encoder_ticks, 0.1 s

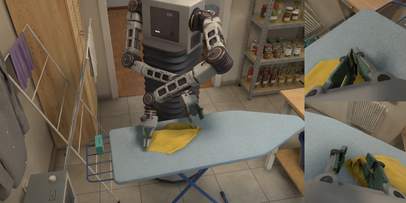R joints 35 -9 -84 83 6 -46 -144, 377 394 957, 38 72 -58, 88 -47 -1, 55. L joints 82 40 -120 96 -150 63 113, 652 255 910, 61 28 -74, 43 -90 1, 2. Torso joints 494. Camera 1422 896 1917, -64 -49 -59, -59 81 -3
2448,1951,1087,2990,2119,1530,405,55,2985,2502,678,3142,339,2765,3334,2,494

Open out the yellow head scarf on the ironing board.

2448,1951,1087,2990,2119,1530,405,55,2983,2503,677,3141,337,2764,3335,4,494
